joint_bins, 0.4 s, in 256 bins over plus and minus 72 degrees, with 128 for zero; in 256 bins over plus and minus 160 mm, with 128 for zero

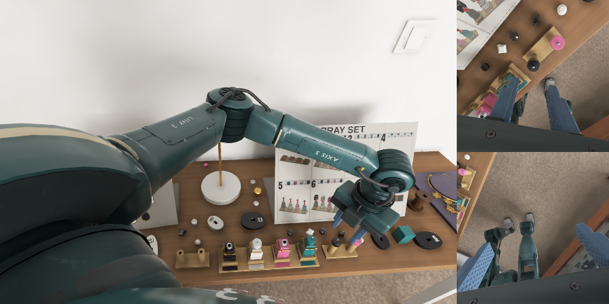R joints -21 137 35 116 -49 77 -137, 373 -242 413, 0 0 -100, 0 -100 0, 110. L joints 79 15 -96 83 -100 80 -123, 472 25 138, 0 1 -100, -21 -98 -1, 37. Torso joints 450. Base. Head 42 42. Camera 91 56 624, 55 50 -67, 67 -74 0

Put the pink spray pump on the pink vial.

128 128 128 128 128 128 128 255 124 109 128 92 130 124 108 86 128 128 128 128 128 128
